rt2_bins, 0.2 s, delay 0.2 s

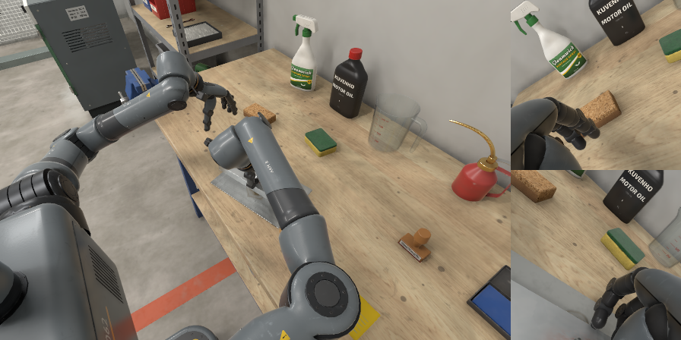R 531 187 935, 1 0 -100, 98 17 1, 16, tips 17 22 107, 26 65 108, 6 44 74, -13 40 66. L 521 408 1016, 0 0 -100, -95 -31 0, 90, tips 16 7 123, 28 -100 125, 6 -100 125, -17 -100 121. Camera 254 -263 1535, 34 60 -73, 85 -53 -4

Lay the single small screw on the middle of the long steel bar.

0 126 117 152 128 128 128 171 128 131 126 128 128 128 128 128 128 128 128 128 128 128 128 128 128 128 16 128 128 128 128 128 128 128 128 128 128 128 128
